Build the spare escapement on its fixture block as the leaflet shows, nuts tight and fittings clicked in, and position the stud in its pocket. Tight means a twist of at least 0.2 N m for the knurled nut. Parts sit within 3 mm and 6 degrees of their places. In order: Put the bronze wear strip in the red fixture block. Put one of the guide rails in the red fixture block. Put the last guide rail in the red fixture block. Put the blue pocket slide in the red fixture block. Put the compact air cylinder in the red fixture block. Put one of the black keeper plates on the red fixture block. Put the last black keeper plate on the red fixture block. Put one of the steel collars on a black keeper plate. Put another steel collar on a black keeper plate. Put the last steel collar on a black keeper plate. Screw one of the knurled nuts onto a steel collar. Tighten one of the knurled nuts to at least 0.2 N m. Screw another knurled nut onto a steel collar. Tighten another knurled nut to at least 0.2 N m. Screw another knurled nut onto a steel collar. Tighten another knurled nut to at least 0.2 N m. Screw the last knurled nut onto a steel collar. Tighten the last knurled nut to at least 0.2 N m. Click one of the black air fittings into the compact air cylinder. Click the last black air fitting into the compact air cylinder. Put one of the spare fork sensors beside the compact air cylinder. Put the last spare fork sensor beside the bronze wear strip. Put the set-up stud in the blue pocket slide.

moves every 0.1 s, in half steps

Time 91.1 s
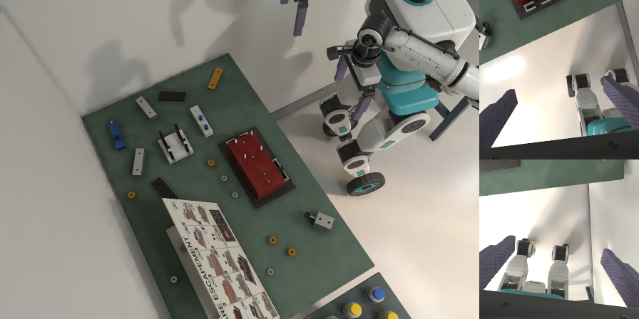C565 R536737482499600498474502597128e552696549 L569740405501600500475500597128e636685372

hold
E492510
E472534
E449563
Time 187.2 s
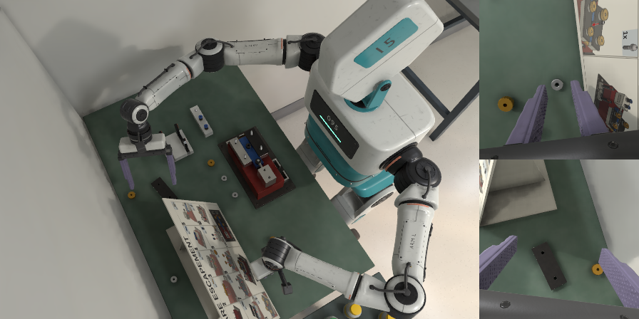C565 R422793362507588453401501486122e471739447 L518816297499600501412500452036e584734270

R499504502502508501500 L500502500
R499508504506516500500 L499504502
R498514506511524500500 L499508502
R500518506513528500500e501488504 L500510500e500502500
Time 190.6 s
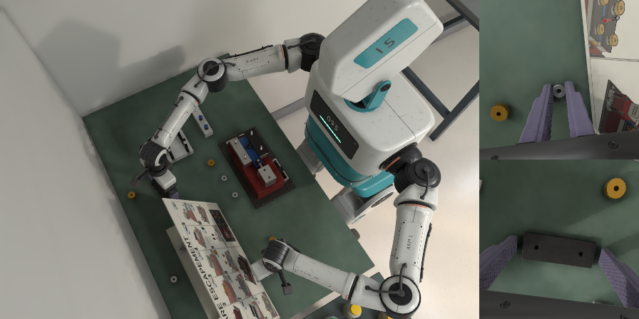C565 R427824370494600492433502574122e472745432 L518824298499600501413500451019e583737270

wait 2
R500500500500500500460
R500500500500500500460
R500500500500500500460
hold
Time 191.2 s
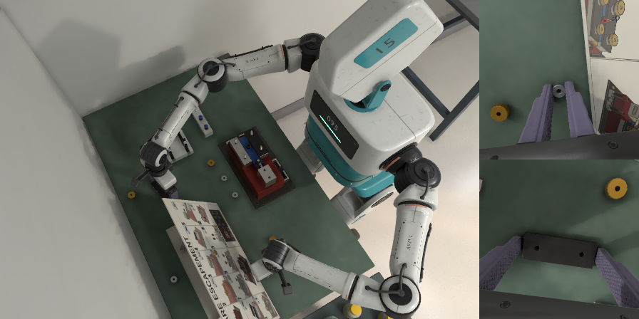C565 R427824370494600492432502574104e472745432 L518824298499600501413500452019e583737270

R500500500500500500460
R500500500500500500490
R500500500500500500490
R500500500500500500490
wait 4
R504482501 L503482499500496500500
R506462502e497474514 L504460499498490499500
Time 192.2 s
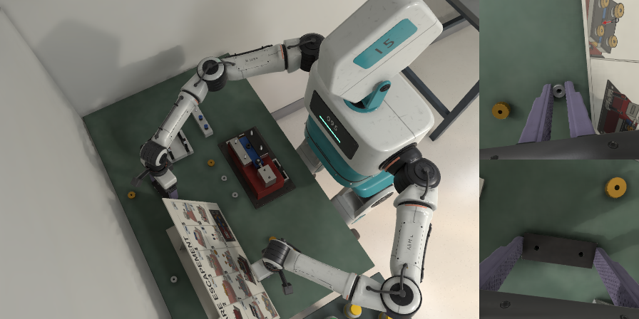C565 R427822370494600492432502574104e472744433 L518821297499600500414500449019e584736270

R505438504 L506438502496486499500
R509424505 L509426505495484496500
R511420504 L511426510494478494500
R513422507 L515434516492474493500
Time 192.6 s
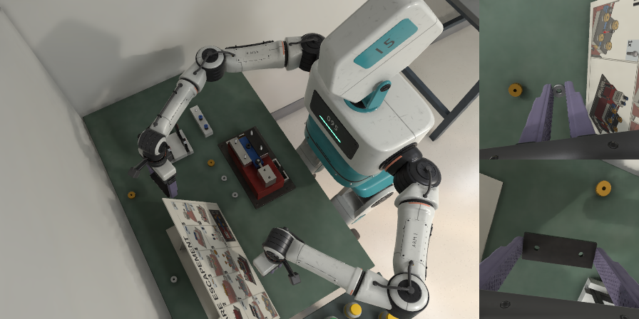C565 R429806371494600492433502574104e471736437 L521806299502600496422499437019e584730270

R523430512500502500500e499460527 L514450520492470493500
R538436518500504500500 L513464524491468490500
R553452525500506500500 L514474526491470488500
R562468528501508498500 L514478526491470488500
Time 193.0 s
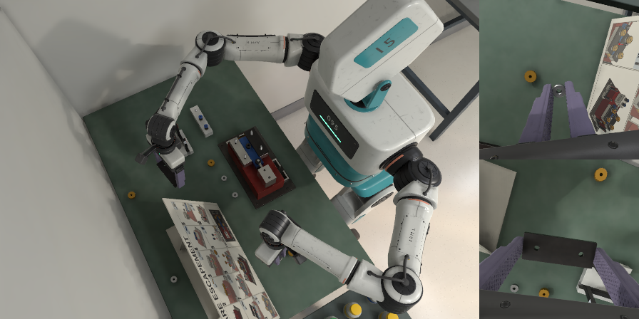C565 R439794376493599492435501576104e471729445 L524798305511599491439500421019e579724273

R566476528501508498500 L516482527491468488500
R568478529501508498500e505484546 L515486529493470489500
R570480529501508498500 L515490529494470487500e472486520
R572482530501508498500 L515488529494470487500
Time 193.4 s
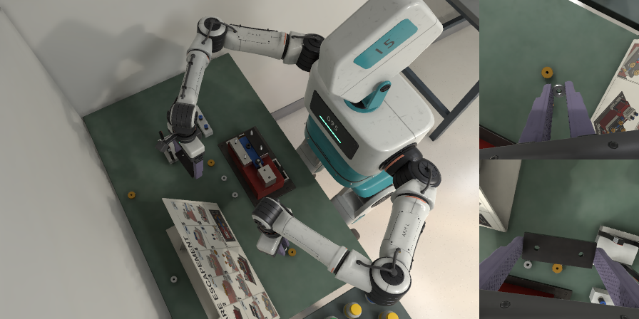C565 R454789382492599493440501580104e472726456 L527795312523597489460499408019e572721277

R570480529501508498500 L515486529494470487500
R570478529501508498500e507484534 L515486531496468486500
R571480527501508498500 L515486531496468486500
R569482527501508498500 L514488533498470487500
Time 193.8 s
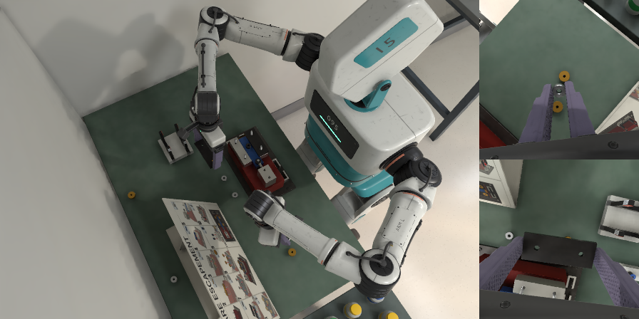C565 R470785388492599493445501584104e473723464 L530791319534594493483499401019e567719281

R571486527501506498500 L514490533498470487500
R573492528499506497500 L512488532499470485500
R575498527e508490520 L512486532501468485500
R574504524501504498500 L511486534500470487500
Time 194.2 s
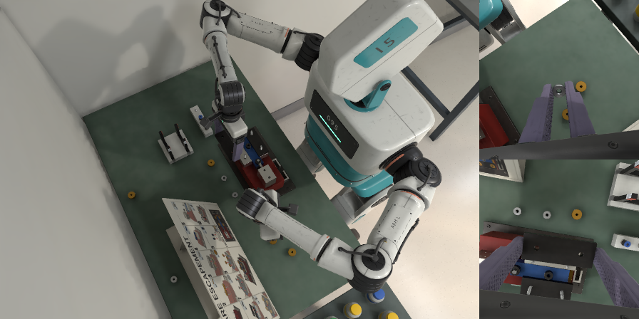C565 R486784395492599493449502586104e475722469 L533788327545589503507499400019e563719283

R563514520 L513488530502474488500
R548524515501502498500 L510490525501476490500
R524528509 L506492519501482492500
R507524505 L504494514502488494500
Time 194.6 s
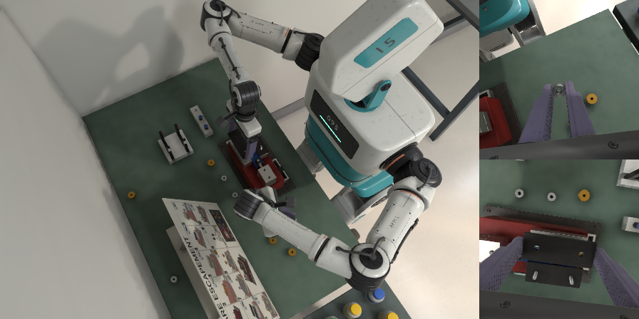C565 R494789398492600494450502587104e475723470 L534786332550586511522499403019e562719284

R500514500 L501498509
R500504500 L501500503500498500500
hold
hold
R500500500
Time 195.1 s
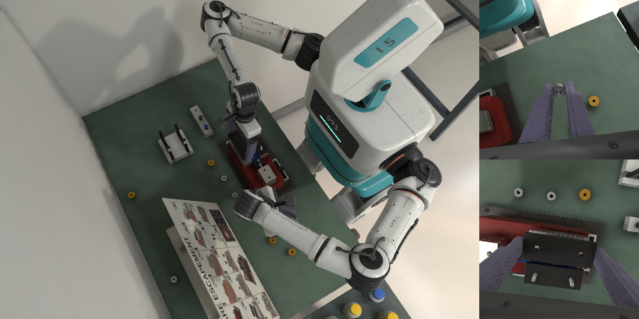C565 R494790398493600494450502587104e475724470 L534786333550586512524499403019e562720284

R498502499
R498502499
R499504497
R501504498
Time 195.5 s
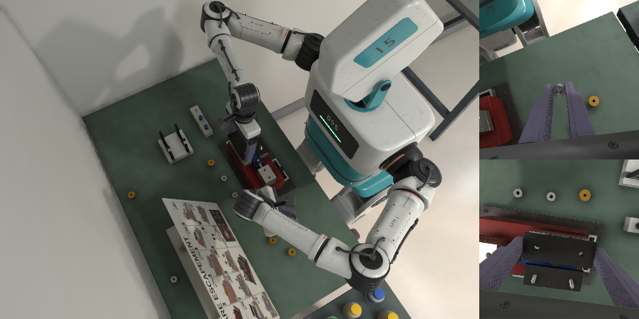C565 R494791397493600494450502587104e475724470 L534786333550586512524499403019e562719284

R500504500
R502504501
R502504501
R500504500
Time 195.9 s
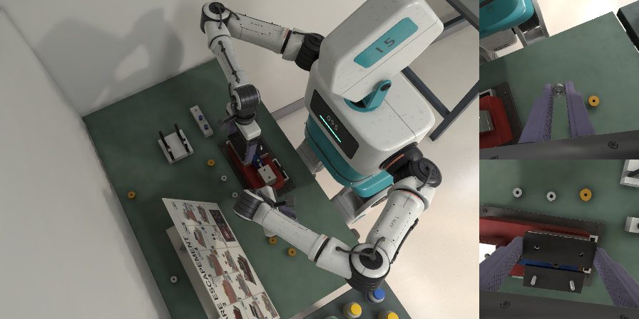C565 R494793397493600494450502587104e475725470 L534786333550586512524499403019e562719284

R500502500
R500502500
hold
hold
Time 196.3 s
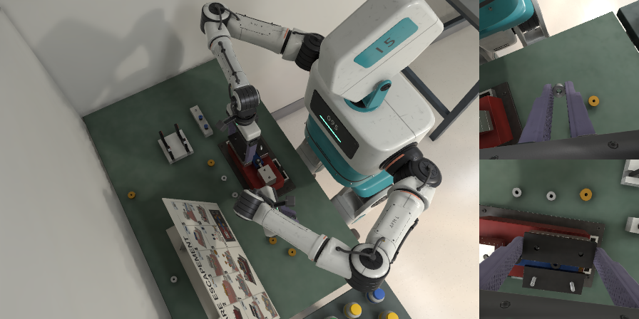C565 R494793397493600494450502587104e475725470 L534786333550586512524499403019e562719284

hold
R500500500
R500504500
R501508503
R501510503
